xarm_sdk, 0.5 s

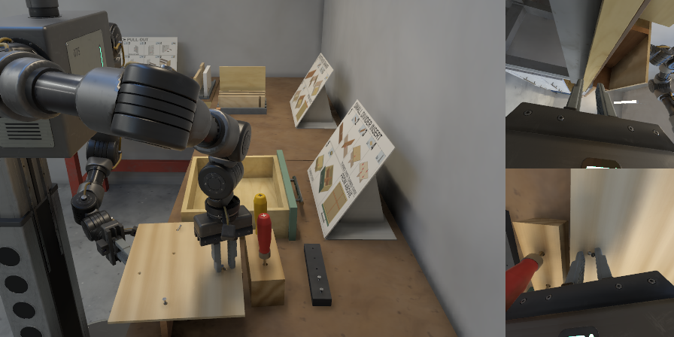R 459 -265 905, 0 0 -100, -91 -42 0, 20. L 198 -97 789, 67 -74 -1, 0 -1 100, 24. Base. Camera 530 -995 1469, -1 91 -42, 100 2 0
right.set_servo_cartesian([458.6, -264.6, 905.0, 179.9, -0.1, -65.4])
right.set_gripper_position(156)
left.set_servo_cartesian([197.9, -97.4, 789.0, 90.3, -0.1, 42.3])
left.set_gripper_position(183)
base.move(0.0, 0.0, 0.0)

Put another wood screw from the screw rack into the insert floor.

right.set_servo_cartesian([459.1, -264.9, 904.2, 180.0, -0.2, -82.6])
right.set_gripper_position(0)
left.set_servo_cartesian([197.5, -97.0, 789.0, 90.3, -0.1, 42.3])
base.move(-0.1, 0.0, 0.0)
